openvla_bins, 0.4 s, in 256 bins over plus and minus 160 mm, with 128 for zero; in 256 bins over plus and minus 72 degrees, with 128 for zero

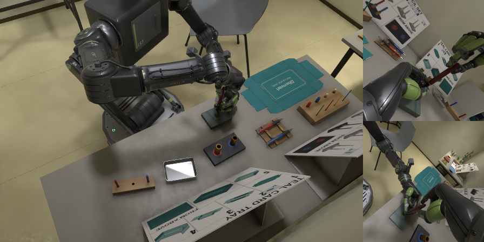R 146 -107 937, -3 54 84, 72 -57 39, 7, tips 16 31 124, 16 63 126, 6 45 63, -10 43 57, -22 41 51. L 144 -56 1020, -59 67 -45, -81 -51 30, 6, tips 14 -36 125, 23 -57 125, 6 -56 125, -10 -43 56, -22 -41 51. Base. Camera 1640, 3 -54 -84

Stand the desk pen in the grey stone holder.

128 128 128 128 131 133 24 128 128 128 128 127 129 128 128 131 128 126 132 127 128 131 128 128 128 128 128 128 0 128 128 128 128 128 128 128 128 128 128 128 128 128 128 128 128 128 128
